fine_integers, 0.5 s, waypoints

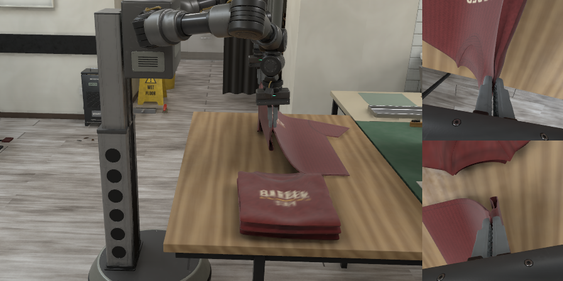R 486 -286 186, 6 0 -100, -100 1 -6, 3. L 496 341 186, 6 0 -100, -100 1 -6, 5. Base. Camera 295 -1817 695, -1 94 -35, 100 2 2
48633,-28592,18606,-21758,22034,-656,328,49628,34110,18595,-21753,22054,-704,457,0,0,0

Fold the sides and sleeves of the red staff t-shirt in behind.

47243,-28542,16866,-21671,21953,-889,0,48139,34147,16880,-21673,21984,-947,0,12,0,0
